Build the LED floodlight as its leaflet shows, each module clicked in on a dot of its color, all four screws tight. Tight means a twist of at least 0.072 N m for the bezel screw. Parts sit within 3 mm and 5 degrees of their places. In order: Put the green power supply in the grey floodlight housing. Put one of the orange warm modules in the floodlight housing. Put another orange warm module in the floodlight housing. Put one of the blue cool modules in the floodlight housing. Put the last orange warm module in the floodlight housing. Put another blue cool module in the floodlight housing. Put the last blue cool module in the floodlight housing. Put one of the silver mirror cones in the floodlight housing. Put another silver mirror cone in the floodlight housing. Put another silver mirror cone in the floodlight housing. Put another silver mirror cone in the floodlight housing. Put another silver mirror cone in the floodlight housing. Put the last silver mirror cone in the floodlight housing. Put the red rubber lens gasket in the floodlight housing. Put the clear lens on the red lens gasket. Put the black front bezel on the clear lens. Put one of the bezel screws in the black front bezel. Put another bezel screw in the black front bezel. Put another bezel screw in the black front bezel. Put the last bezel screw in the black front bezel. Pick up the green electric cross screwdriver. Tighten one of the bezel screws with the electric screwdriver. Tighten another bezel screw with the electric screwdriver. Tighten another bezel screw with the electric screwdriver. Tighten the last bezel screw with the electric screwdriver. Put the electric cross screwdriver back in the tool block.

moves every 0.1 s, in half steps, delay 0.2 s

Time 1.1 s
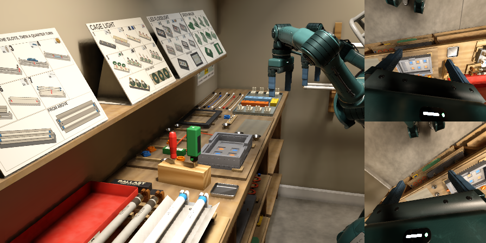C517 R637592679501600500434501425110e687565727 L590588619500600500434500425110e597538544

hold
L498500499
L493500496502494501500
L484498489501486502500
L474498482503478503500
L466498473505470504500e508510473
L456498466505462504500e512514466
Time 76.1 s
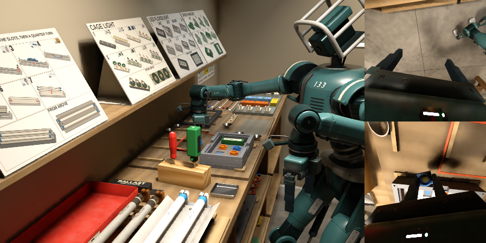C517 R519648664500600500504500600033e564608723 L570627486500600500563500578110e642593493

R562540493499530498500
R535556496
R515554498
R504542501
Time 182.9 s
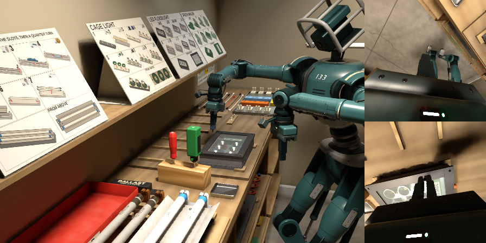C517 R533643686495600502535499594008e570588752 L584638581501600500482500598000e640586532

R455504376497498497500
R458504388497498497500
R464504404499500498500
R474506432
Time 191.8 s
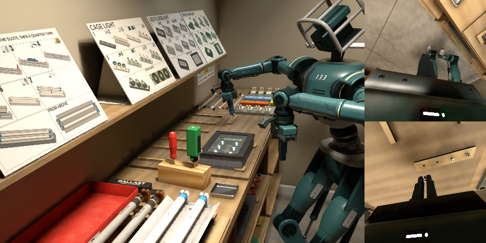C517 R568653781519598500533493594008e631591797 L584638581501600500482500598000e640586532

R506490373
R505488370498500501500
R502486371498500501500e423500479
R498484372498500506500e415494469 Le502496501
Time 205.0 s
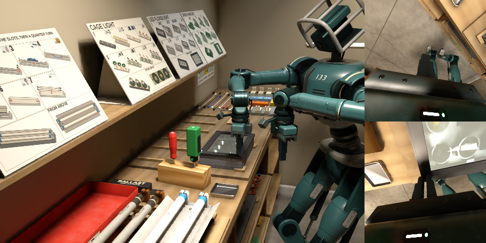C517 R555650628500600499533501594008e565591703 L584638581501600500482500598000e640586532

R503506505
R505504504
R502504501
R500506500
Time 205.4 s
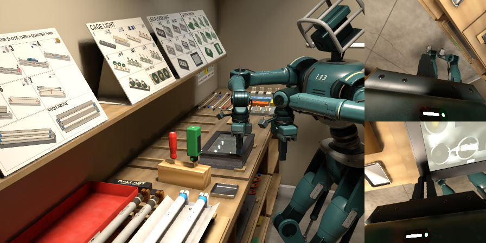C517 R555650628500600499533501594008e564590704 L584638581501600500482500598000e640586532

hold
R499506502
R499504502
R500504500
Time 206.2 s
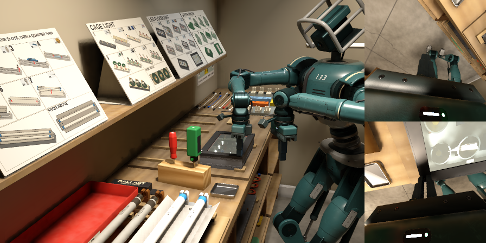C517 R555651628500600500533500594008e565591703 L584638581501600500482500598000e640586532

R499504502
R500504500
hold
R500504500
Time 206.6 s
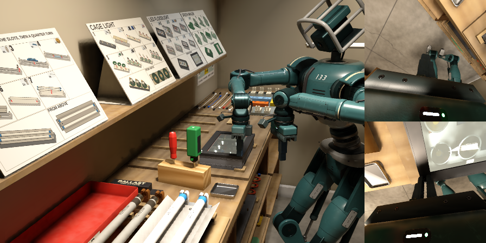C517 R555652628500600500533500594008e565591703 L584638581501600500482500598000e640586532

R500504500498500499500
R500506500
hold
hold
hold
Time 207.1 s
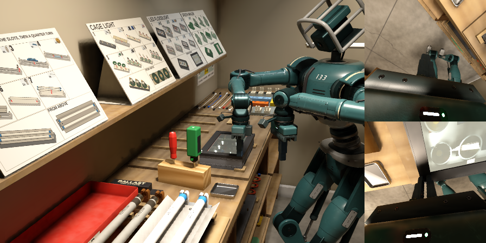C517 R555652628500600499533501594008e564592704 L584638581501600500482500598000e640586532

R500504500
hold
hold
R500500500
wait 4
R500500500500500500515
R500500500500500500509
hold
hold
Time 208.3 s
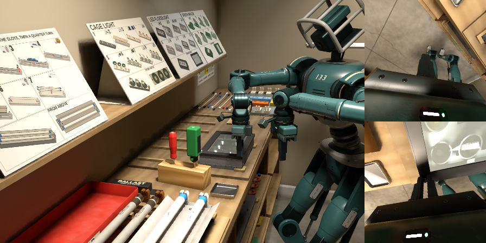C517 R555652628500600499533501594015e564592704 L584638581501600500482500598000e640586532

R500498500
R500488500
R500476500
R499468502
R502470515
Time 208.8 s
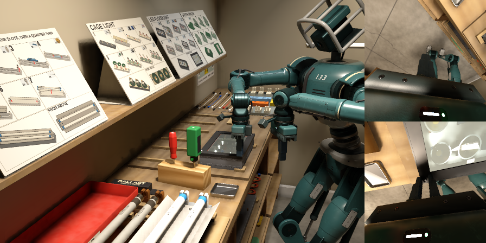C517 R555651628500600499533501594017e564591704 L584638581501600500482500598000e640586532

R506482550
R508494586
R511502612
R513506625500500500507
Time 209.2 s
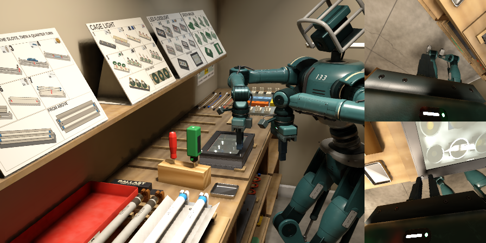C517 R556645633500600499533501594017e564588709 L584638581501600500482500598000e640586532

R513508631
R513508631
R515508632
R515508632
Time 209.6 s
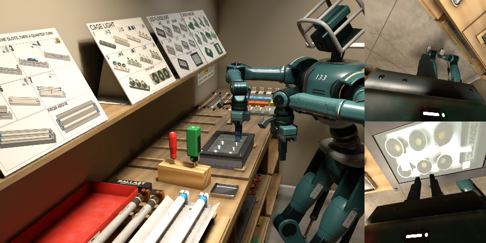C517 R558646659499600498534502594024e564588735 L584638581501600500482500598000e640586532

R515508634502500499500
R515508634
R513508631e590498604
R513508631
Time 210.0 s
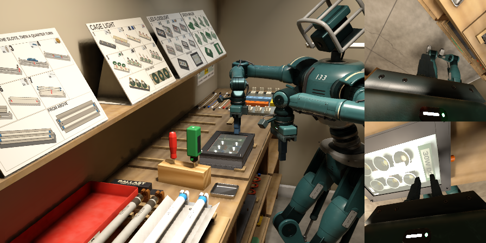C517 R561647688500600498534502594024e576590763 L584638581501600500482500598000e640586532

R513506631
R515508634
R513508631
R513506631
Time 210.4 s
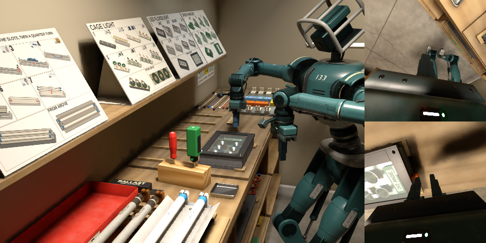C517 R564649717500600498534502594024e598590785 L584638581501600500482500598000e640587532

R514506629
R516508630
R513506631
R513506631e575502508
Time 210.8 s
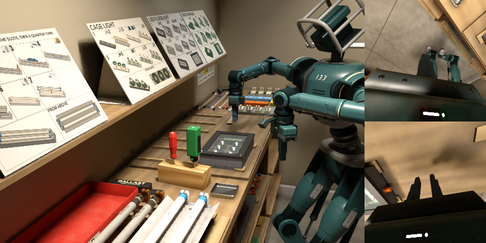C517 R566650745500600498534502594024e624591795 L584638581501600500482500598000e640586532

R515508632502500499500e564506502 Le501504498
R515506632e551508498
R512506629
R512510620502500501500
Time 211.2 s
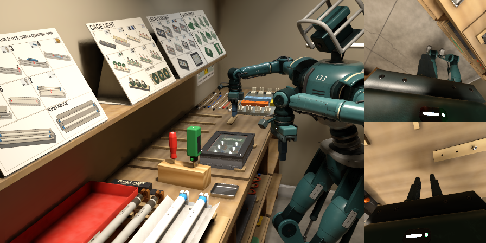C517 R569652774500600498534502594024e641592797 L584638581501600500482500598000e640587532

R511516603
R507524575
R503532538
R499530512
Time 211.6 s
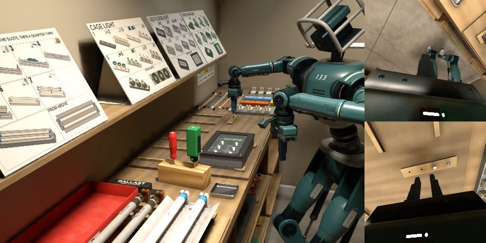C517 R572654800500600498534501594024e647592797 L584638581501600500482500598000e640587532

R499518502
hold
hold
hold
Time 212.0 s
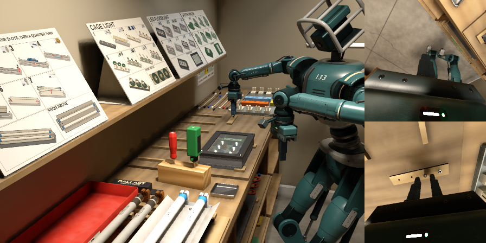C517 R572660805500600499534501594024e646591797 L584638581501600500482500598000e640587532

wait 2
R496506501502500501500
R495514503
R498518501
R500516500
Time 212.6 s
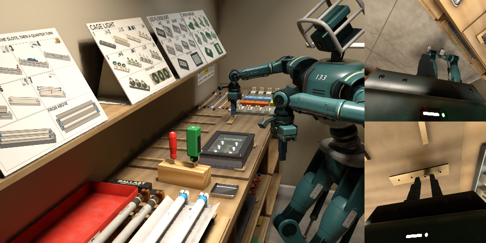C517 R572660805500600500534501594024e646591797 L584638581501600500482500598000e640587532

R500510500
R500504500500500500476
hold
hold
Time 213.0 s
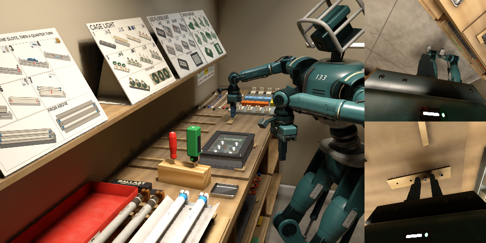C517 R571663805500600500534500594024e645591797 L584638581501600500482500598000e640587532

hold
R500496500
R500484500
R499472496e502504499
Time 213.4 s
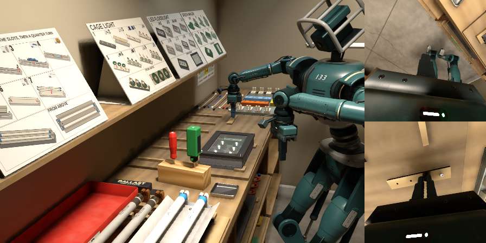C517 R571663805500600500534500594008e645591797 L584638581501600500482500598000e640587532

R492470471e500506500
R482474441e489504501
R470478410e475502501
R464478387
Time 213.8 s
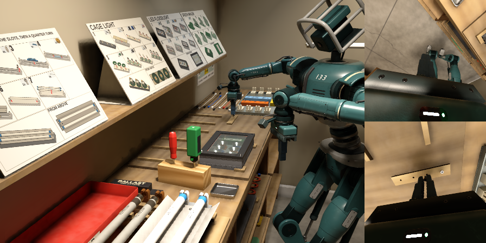C517 R571659803500600500534500594008e645592797 L584638581501600500482500598000e640587532

R461478376
R462478374498502499500
R461478372
R460478374
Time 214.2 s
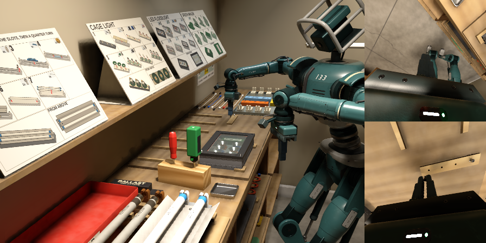C517 R564654780500600500534500594008e637591797 L584638581501600500482500598000e640587532

R462478374
R462476374
R462476374498500501500e399488462 Le502500501
R460476374
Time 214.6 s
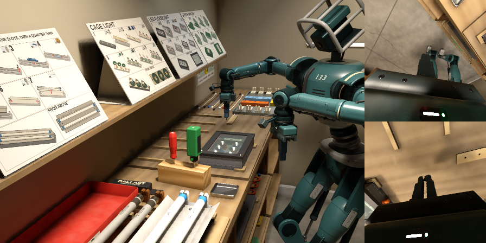C517 R556649752500600500534500594008e619591794 L584638581501600500482500598000e640587532

R461478376
R464482381
R468486397
R476496418
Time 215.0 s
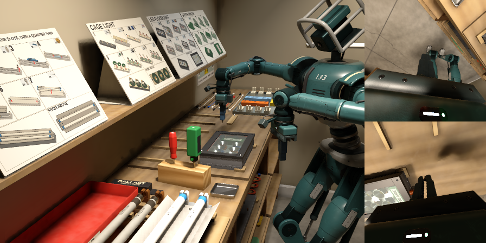C517 R548643724500600500534500594008e596589783 L584638581501600500482500598000e640587532

R486516454e471498471
R494528484 Le502496499
R499520498
R500508500
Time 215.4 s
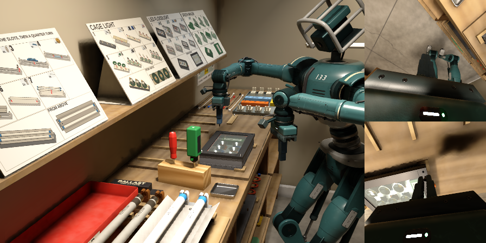C517 R543643707500600500534500594008e583588771 L584638581501600500482500598000e640587532

hold
hold
hold
R498502501
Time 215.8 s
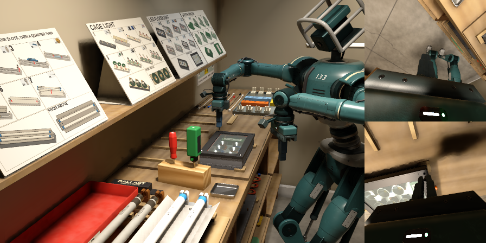C517 R543646706500600499534501594008e582588771 L584638581501600500482500598000e640586532

R496506501
R494508498
R494510498
R498510499
R500510500
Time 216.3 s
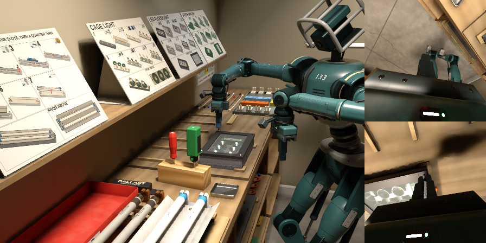C517 R542647706500600499535501594008e582588771 L584638581501600500482500598000e640586532

R500512500
R500512500
R500512500
R500512500
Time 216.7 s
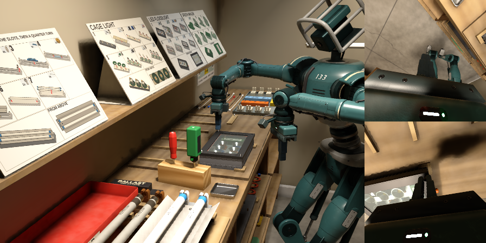C517 R541649706499600499535501594008e582589770 L584638581501600500482500598000e640586532

R500508500
hold
hold
R502504501500500500514
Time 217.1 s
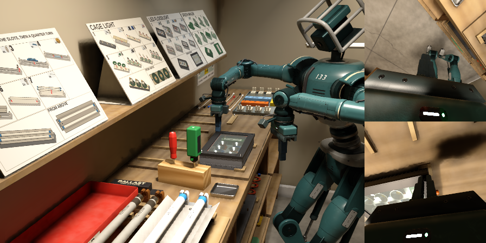C517 R541651706499600499535501594008e582590770 L584638581501600500482500598000e640586532

R502504501500500500509
hold
hold
R500496500
R500486500
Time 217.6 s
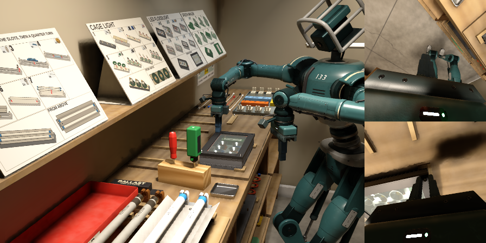C517 R542652706499600499535501594017e582590770 L584638581501600500482500598000e640586532

R501478504
R503476511
R510482530
R519496562
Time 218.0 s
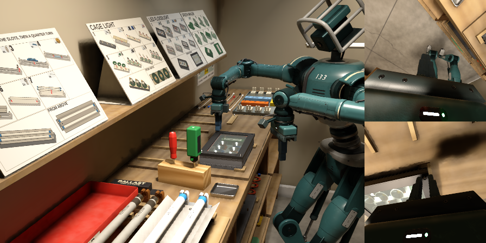C517 R542649706499600499535501594017e582589771 L584638581501600500482500598000e640586532

R527506591
R536510611
R539512622501500498507
R540514625
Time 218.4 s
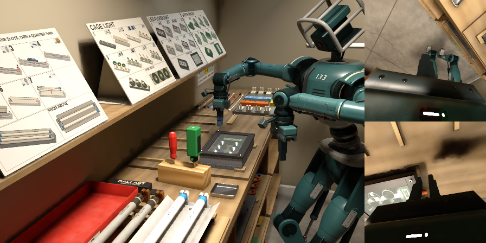C517 R545648719499600499535501594017e591589780 L584638581501600500482500598000e640586532

R540512625
R540512625502500501500
R540512625
R540512625
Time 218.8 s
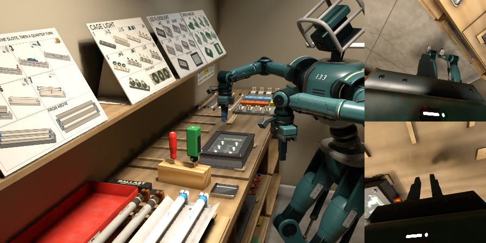C517 R554650746500600499534501594024e614591793 L584638581501600500482500598000e640586532

R540512625502500499500e580504511
R540510625e572508504 Le498506499
R539510624e560506501
R540512625e548500500
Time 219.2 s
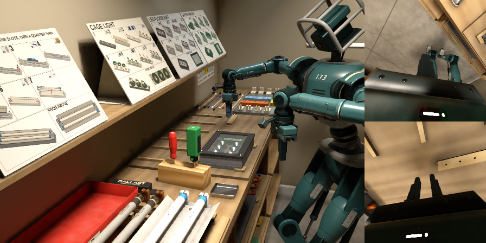C517 R562653774499600500534501594024e634591797 L584638581501600500482500598000e640587532

R540512620e538500499
R535510608e525502499 Le500494500
R527510585
R517514555
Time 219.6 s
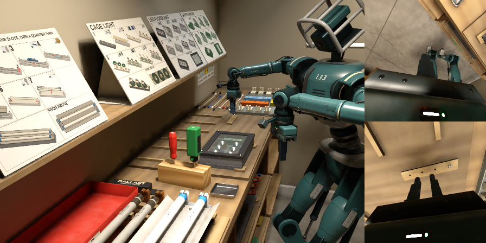C517 R571655801500600499535501594024e646592797 L584638581501600500482500598000e640587532

R510514530502500499500
R503506511
hold
hold
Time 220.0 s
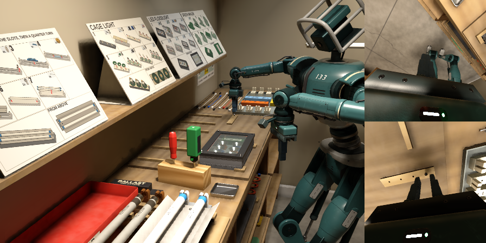C517 R575658815500600500535500594024e648592797 L584638581501600500482500598000e640586532

R500500500
hold
hold
R495508503489500480500
R493516504481500465500
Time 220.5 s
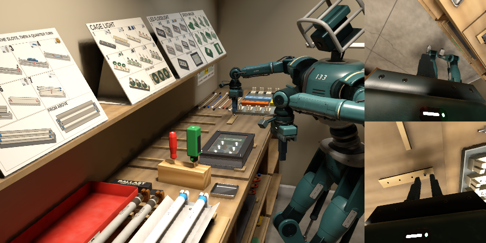C517 R575658815500600500534500594024e647592797 L584638581501600500482500598000e640586532

R493524502486500471500
R500524500494500486500
R504514499497500495500
R501504498498500499476
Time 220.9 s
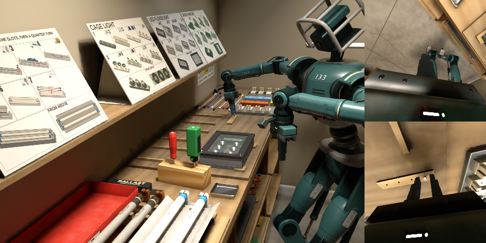C517 R574662815519598491535502594024e634591797 L584638581501600500482500598000e640586532

R500500500500500500500
R500500500
hold
hold
